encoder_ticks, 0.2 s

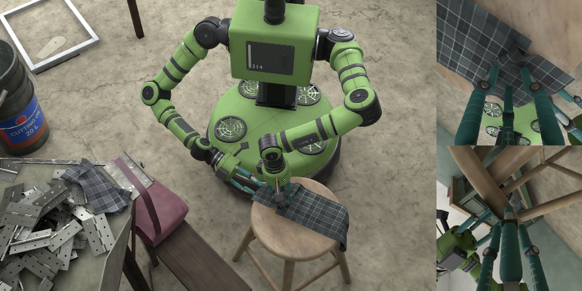R joints 30 43 -61 107 108 -16 27, 459 20 438, 36 91 -21, -8 -20 -98, 37. L joints 103 21 -115 96 93 -79 -66, 488 107 466, 7 20 -98, 67 -74 -10, 41. Torso joints 272. Camera 1305 186 1872, -56 -19 -81, -23 97 -7
2386,2535,1353,3260,3271,1865,2351,37,3220,2289,742,3139,3103,1149,1294,41,272

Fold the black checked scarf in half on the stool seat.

2392,2529,1347,3257,3265,1868,2360,37,3218,2290,741,3139,3102,1152,1293,41,272
